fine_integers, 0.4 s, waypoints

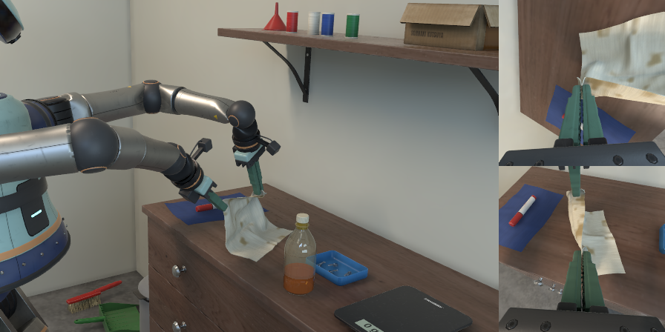R 433 306 118, 32 68 -65, 86 -49 -9, 2. L 495 462 115, 15 36 -92, -35 -85 -39, 2. Camera 727 -935 581, -17 95 -28, 98 19 3
43296,30567,11757,-21748,-12036,-9214,164,49545,46228,11508,-26902,5312,-1070,249

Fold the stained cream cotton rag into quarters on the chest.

40558,31703,6854,-21677,-11915,-9166,0,46693,47520,6512,-26892,5315,-1081,524
